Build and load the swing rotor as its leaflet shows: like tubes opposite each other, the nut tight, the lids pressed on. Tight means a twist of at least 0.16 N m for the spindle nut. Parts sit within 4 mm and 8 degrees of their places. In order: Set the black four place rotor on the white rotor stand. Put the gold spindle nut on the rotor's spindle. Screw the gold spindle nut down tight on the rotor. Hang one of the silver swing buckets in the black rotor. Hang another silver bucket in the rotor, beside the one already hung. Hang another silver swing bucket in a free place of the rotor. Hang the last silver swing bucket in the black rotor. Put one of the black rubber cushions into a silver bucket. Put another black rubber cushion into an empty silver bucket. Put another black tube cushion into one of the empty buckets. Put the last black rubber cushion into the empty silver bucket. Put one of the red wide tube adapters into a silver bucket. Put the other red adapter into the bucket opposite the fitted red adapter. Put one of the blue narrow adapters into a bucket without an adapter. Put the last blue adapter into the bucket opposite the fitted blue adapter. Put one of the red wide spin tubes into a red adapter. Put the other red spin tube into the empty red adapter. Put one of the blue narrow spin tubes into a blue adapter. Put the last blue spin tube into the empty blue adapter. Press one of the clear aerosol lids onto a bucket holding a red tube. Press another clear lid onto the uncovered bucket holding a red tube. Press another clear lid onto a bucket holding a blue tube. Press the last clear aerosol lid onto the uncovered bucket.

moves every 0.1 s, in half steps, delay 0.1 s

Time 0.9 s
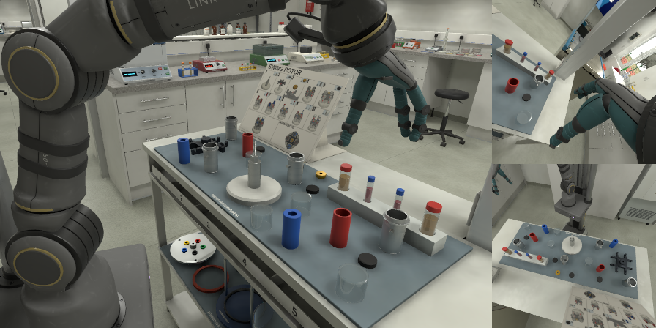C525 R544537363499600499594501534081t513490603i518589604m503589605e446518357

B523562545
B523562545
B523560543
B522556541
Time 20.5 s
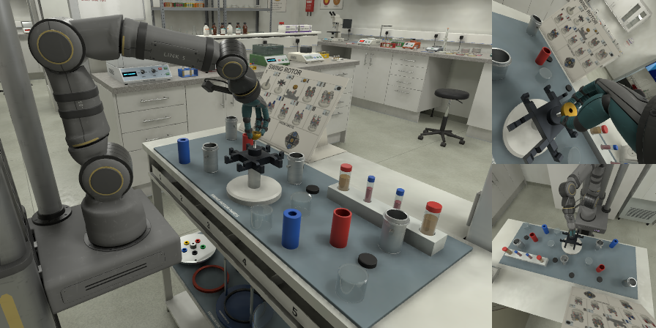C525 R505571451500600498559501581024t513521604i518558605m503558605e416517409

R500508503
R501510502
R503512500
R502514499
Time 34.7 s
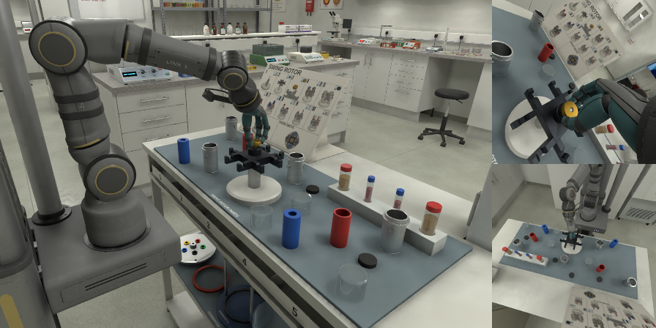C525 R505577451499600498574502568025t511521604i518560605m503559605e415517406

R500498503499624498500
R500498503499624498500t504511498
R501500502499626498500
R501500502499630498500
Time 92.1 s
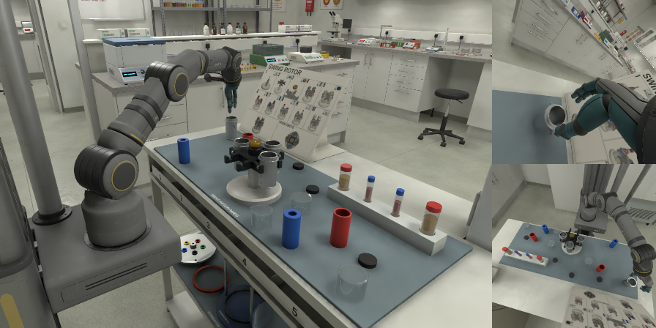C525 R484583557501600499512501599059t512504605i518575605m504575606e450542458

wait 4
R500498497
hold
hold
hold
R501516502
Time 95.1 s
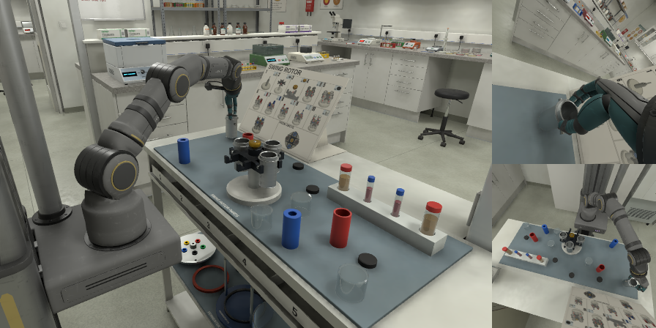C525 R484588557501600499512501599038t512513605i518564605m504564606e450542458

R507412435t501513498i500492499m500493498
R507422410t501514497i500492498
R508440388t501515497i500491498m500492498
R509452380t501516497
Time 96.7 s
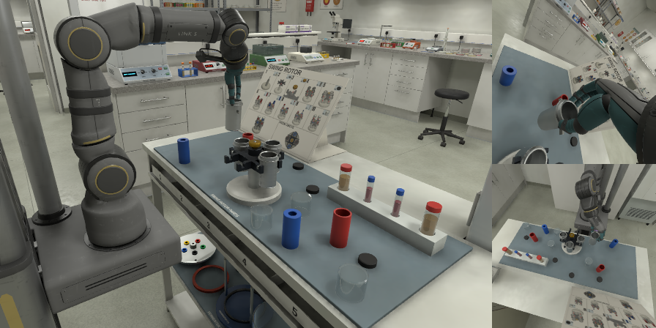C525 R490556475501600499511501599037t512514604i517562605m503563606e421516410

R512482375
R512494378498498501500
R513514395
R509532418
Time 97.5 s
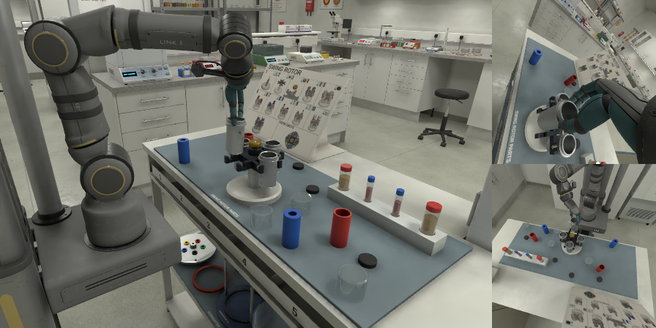C525 R493561443500600499510501600037t512514604i517562605m503564606e417517406

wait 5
R503500500
hold
hold
hold
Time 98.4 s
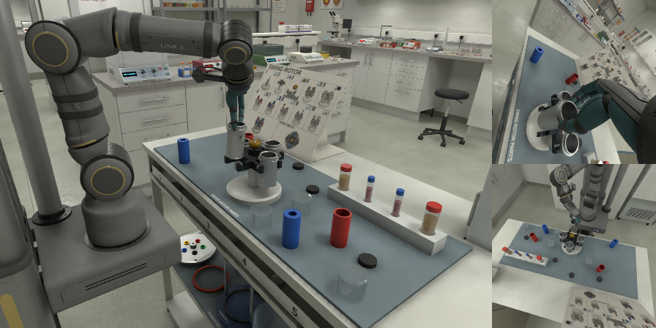C525 R493562443500600499510501599037t512514604i517562605m503564606e417517406

R498506504502496493500
R495512507504494486500
R495520504503496488500t501523495m501489497
R498526501
R500536500
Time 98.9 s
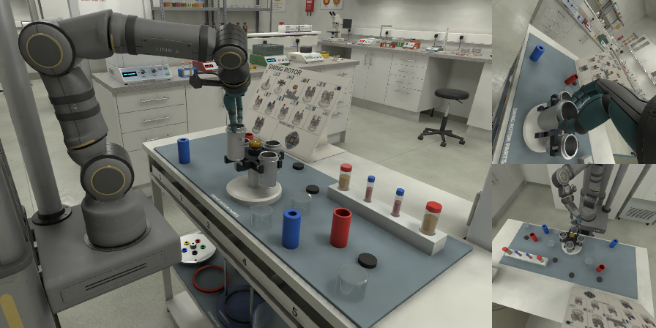C525 R492565444507600501507499600037t512514604i517562605m504564606e414517405

R501546502
R503550500
R503550500
R502544499
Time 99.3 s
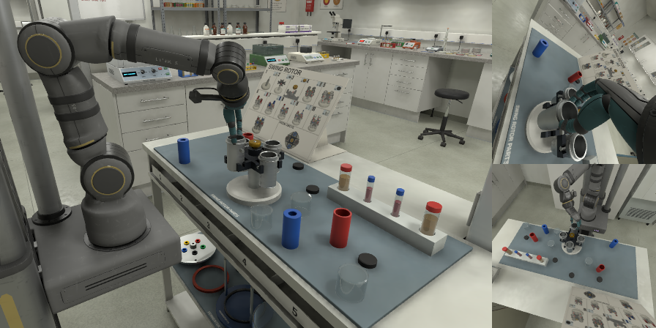C525 R492573444507600500507499600037t512514604i517562605m504564606e415517405

R500534500
R500524500
R502516499t501517496i500490498m500491497
R502512499t500506499i500497499m500497499
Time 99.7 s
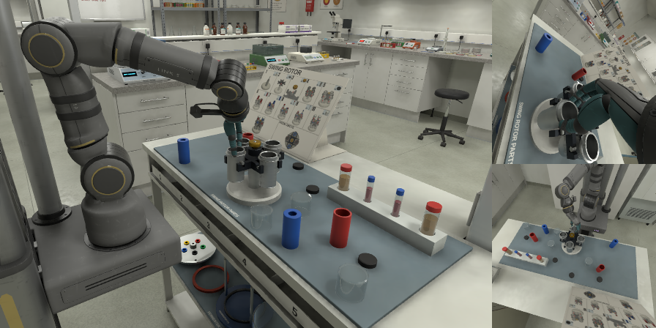C525 R492580444507600500508499600037t512514604i517562605m504564606e416517405

R503508500t500499500i500501500m500501500
Rt500499500i500502500m500502500
Rt500498500i500502500m500503500
Rt500498500i500502500m500503500
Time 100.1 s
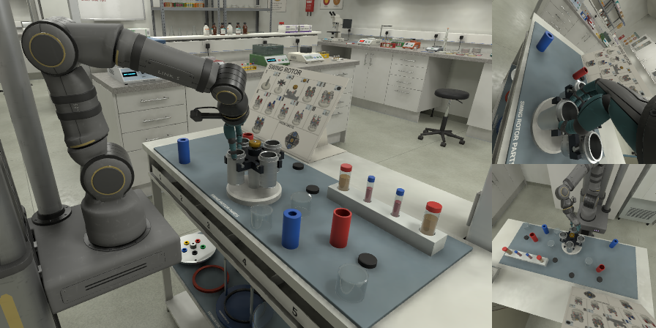C525 R492581443507600500508499600040t512511604i518564605m504565606e416517406

Rt500495500i500506500m500506500
Rt501491500i500511500m500509500
Rt501491500m500507499
Rt501496500i500505500
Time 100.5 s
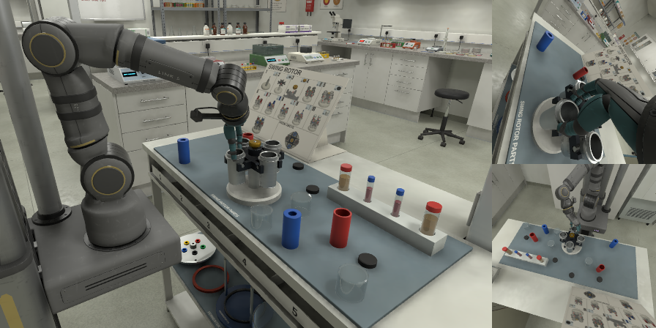C525 R492581444507600500508499600055t512505604i518572605m503572606e416517406

Rt500501500
Rt500502500i500499500
hold
Rt500501500
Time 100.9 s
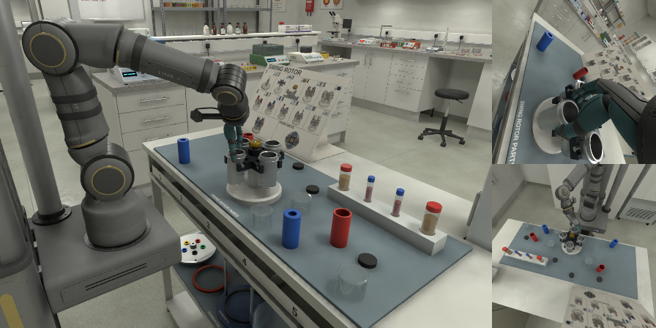C525 R492581444507600500508499600058t513504604i518575605m503575605e416517406

hold
hold
R503478500
R505454503500504500500t500503500i500496500m500497500
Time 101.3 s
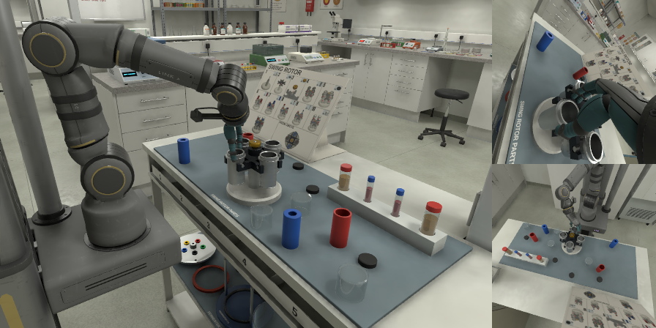C525 R492581444507600500508499600058t513504604i518574605m503575605e416517406

R516438513500518500500i500497500m500499500
R530438527501532502500t500510500i500493500m500497500
R549454548500540503500t500503500i500498500m500497500
R567472564500542503500t500508500i500494500m500496500
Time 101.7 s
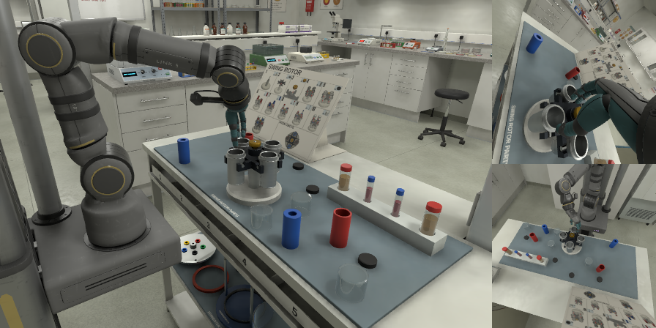C525 R496570447507600500521499598048t513510604i518569605m503572605e416517406

R576494575501542502500t500498500i500501500m500498500
R578508578501542502500t500498500
R575518578501542502500
R575520578501542502500
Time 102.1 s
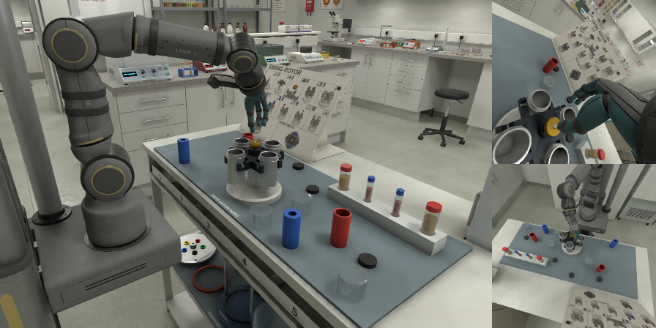C525 R510569460504600497546500589047t513510604i518569605m503570605e426516412

R577522577502544499500
R577524577502544499500
R576528575502542499500
R575534574503542500500
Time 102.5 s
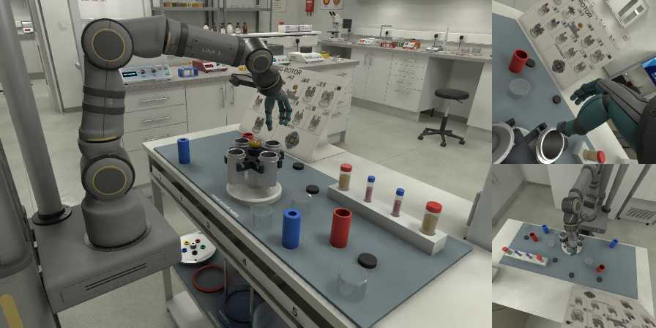C525 R524573474502600497569501572048t513509604i518569605m503570605e439518420

R571546569503542500500
R563560562502544499500
R553574550502544499500
R541582539502542499500
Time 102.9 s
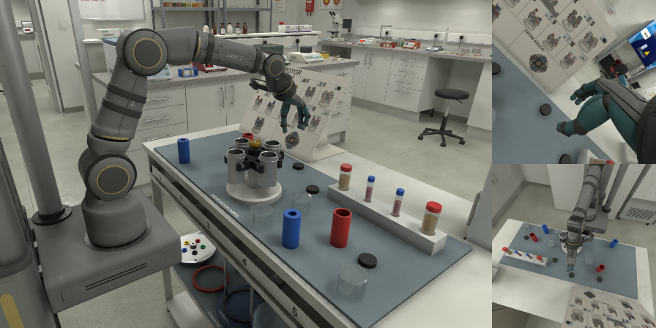C525 R537582487500600498586501551048t513509604i518569605m503570605e450524431

R527582524502542499500
R516574513500542500500
R507562505500538500500
R504548502502530499500
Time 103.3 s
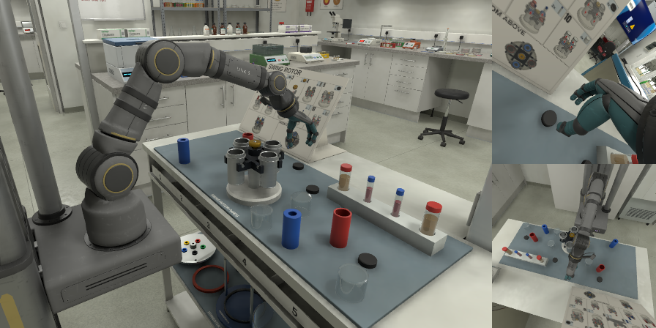C525 R541596491499600498597501526048t513509604i518569605m503570605e452530441

R502530499502518499500
R502512499
hold
hold
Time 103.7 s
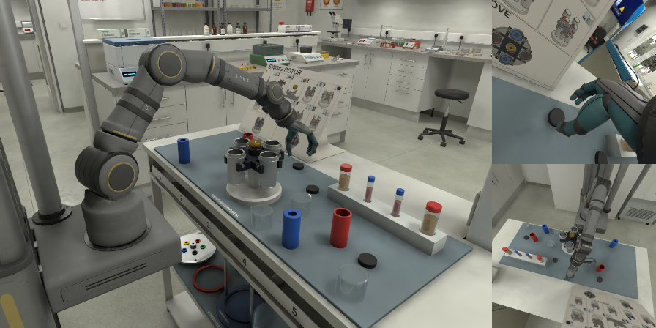C525 R542601491499600499599501515048t513509604i518569605m503570605e452531444

hold
hold
R500500497
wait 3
R499516498
R497534497498500501500
R499544498
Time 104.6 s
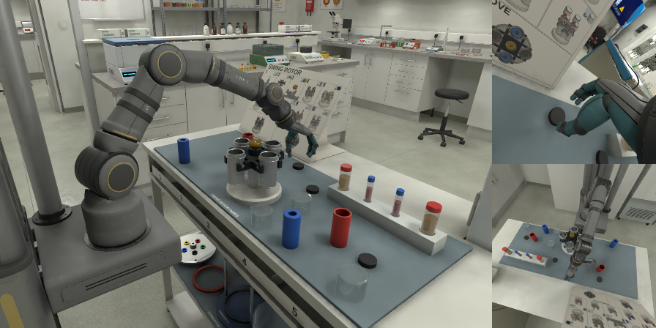C525 R541604491499600499599501515048t513509604i518569605m503570605e452532444

R502540499
R502530499
R500520497t500503500i500497500m500497500
R499512498t500509500i500491500m500492500
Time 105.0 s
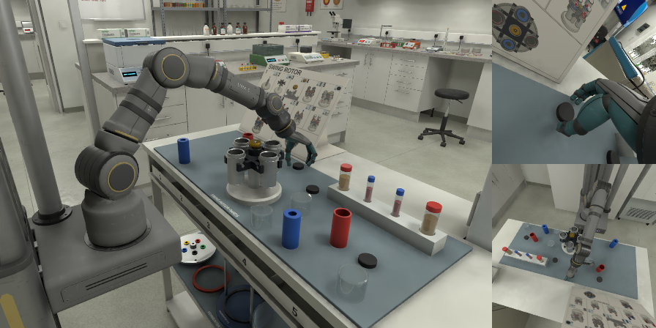C525 R541610491499600499599501515047t513510604i518569605m503569605e453533446

R500506500t500512500i500488500m500488500
Rt500501500i500499500m500499500
Rt500505500i500498500m500499500
Rt501508498i500495499m500500499
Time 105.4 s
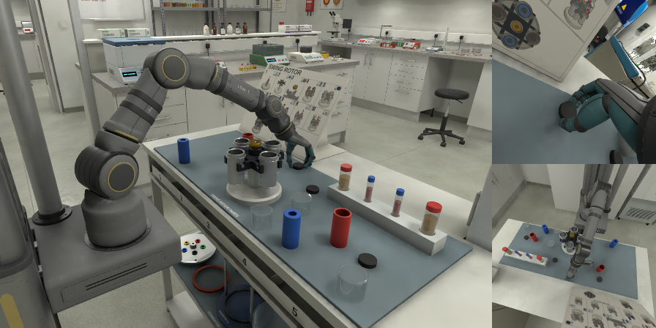C525 R541611491499600499599501515034t513516605i518563605m503563605e454534446

Rt501512498i500492499m500496499
Ri500492499
R502496499i499491498m500497499
R500476497t501510498m500497500
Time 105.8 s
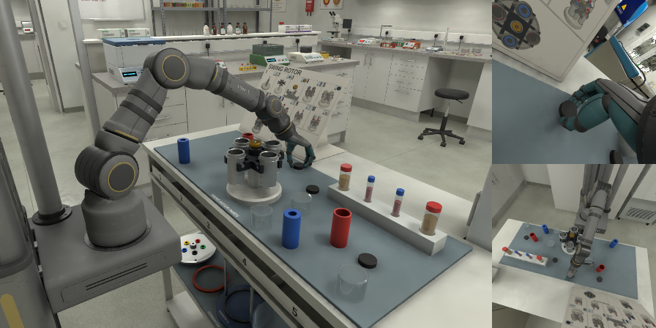C525 R541611491499600499599501515029t513519604i518561605m503561604e454534446

R499452498
R493426495
R485408491
R471398480
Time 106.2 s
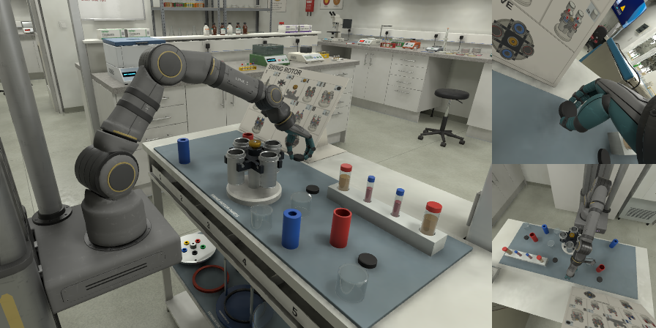C525 R540599490499600499599501515029t513519604i518561605m503560605e451529442

R454398468
R435410455
R419424447
R407442439
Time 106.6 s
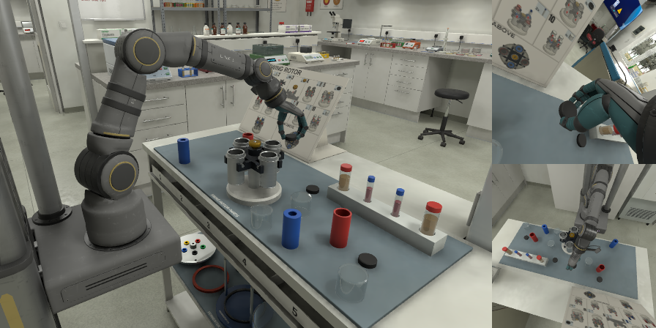C525 R529582483500600499599501515029t513519604i518561605m503560605e440521431

R401456434500502503500
R399466432
R403474434
R411482441
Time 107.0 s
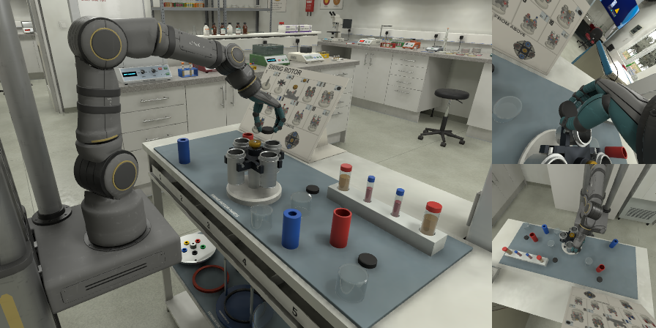C525 R510575471499600500599501514029t513519604i518561605m503560605e427516410

R422492447
R443506461
R463518473
R483518488
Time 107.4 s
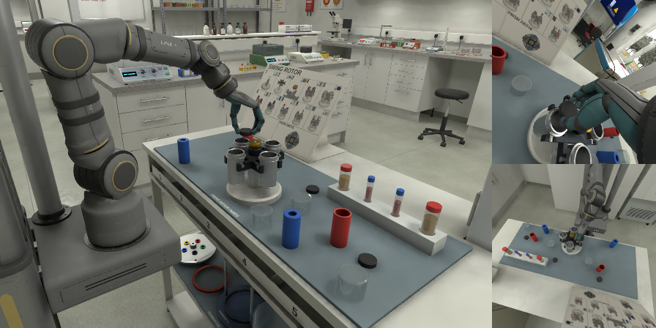C525 R498575463499600499599501514029t513519604i518561605m503560605e420518398

hold
hold
hold
hold
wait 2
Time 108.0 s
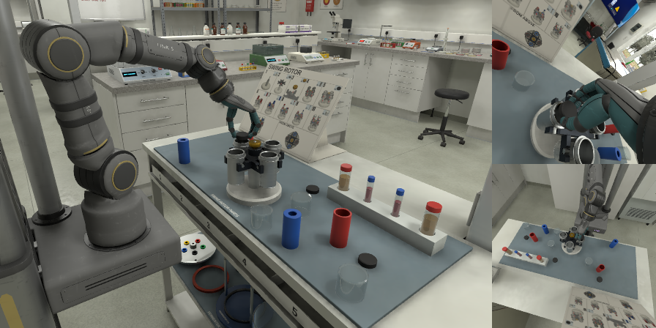C525 R498576462498600499599502514029t513519604i518561605m503560605e419518397

R503500500
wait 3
R502502499t500508498i500494499
R500504497t500506499i500495499m500499499
R500506497t500505499i500496499
R500508500t501504500i500497500
Rt501503500m500499500
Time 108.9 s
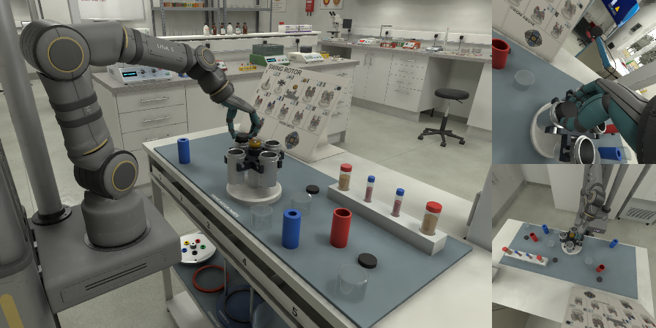C525 R498577462498600499599502514030t512518604i518561605m503560604e419518397

Rm500500501
R502500499
Rt500503499
hold
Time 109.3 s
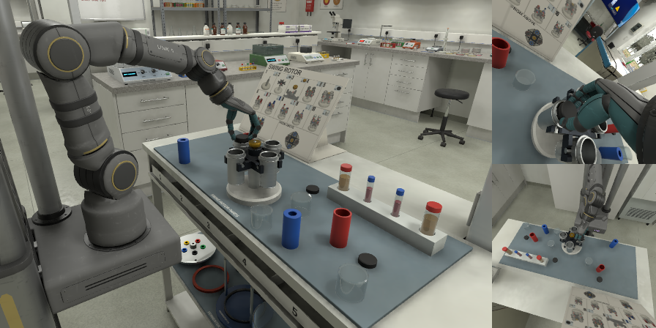C525 R497578462498600499599502514031t513518605i518561606m503560605e419518397

Rt500502500i500498500
Rt500501500i500499500
Rt500500501i500501500m500501500
Rt500499500i500502500m500502500
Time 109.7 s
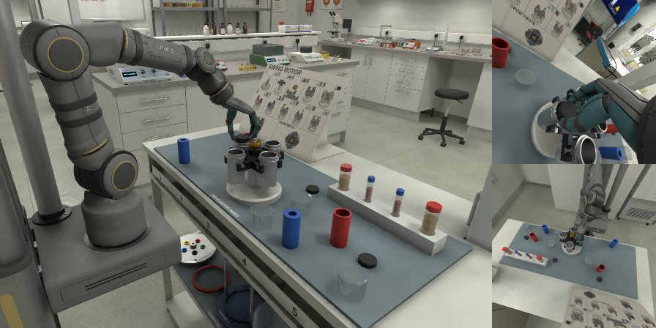C525 R497578462498600499599502514031t512517605i518561606m503560605e419518397

Rt500498500i500502500m500503500
Rt500497500i500503500m500503500
Rt500495500i500505500m500505500
Ri500504500
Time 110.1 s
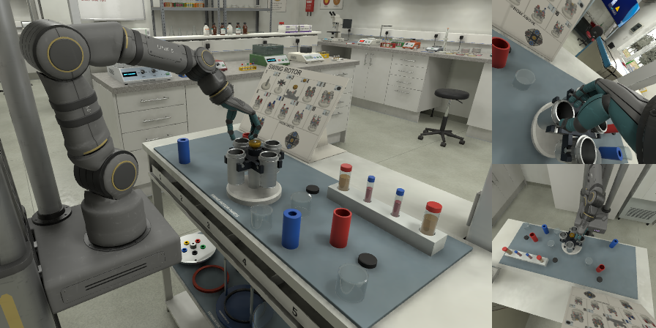C525 R497578462498600499599502514037t512515605i518564606m503564605e419518397

hold
Rt501499500
hold
hold
R503478503
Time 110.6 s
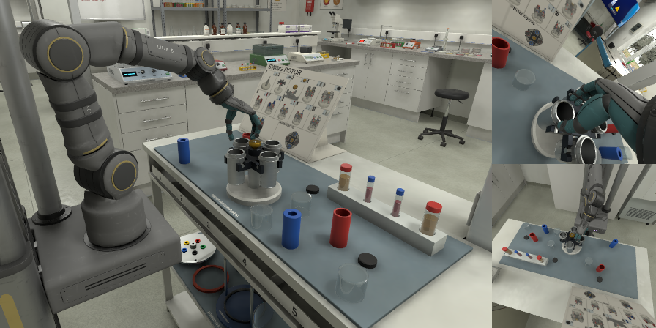C525 R497578462498600499599502514043t513511605i518568606m503567605e419518397

R504460512t500498500i500502500m500503500
R511458542500502500500
R519472575500504500500
R524492604500506500500
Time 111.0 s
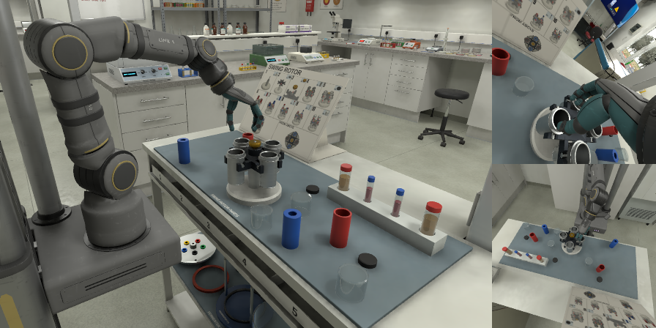C525 R499571469498600499599502513047t513510605i518569606m503570605e422517403

R529506616500508500500
R531514621502508499500
R531516621502506499500
R530518620502506499500
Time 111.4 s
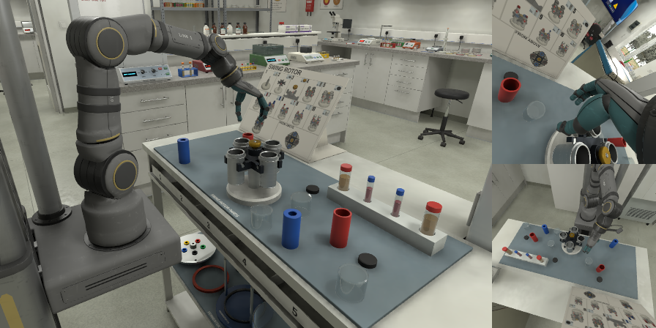C525 R504573491498600499600502508047t513510605i518569606m503570605e431517423

R528520618502506499500
R529528616502506499500
R529542610502506499500e536558605
R526562597502506499500
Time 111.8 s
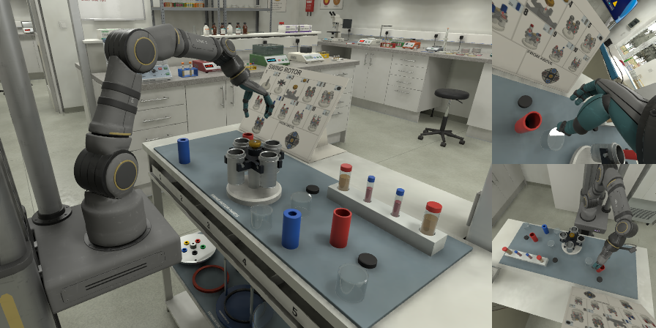C525 R509578513498600499600502504047t513510605i518569606m503570605e440526443

R523580579502506499500
R515586554502506499500
R509586531503506497500
R506572513503506497500
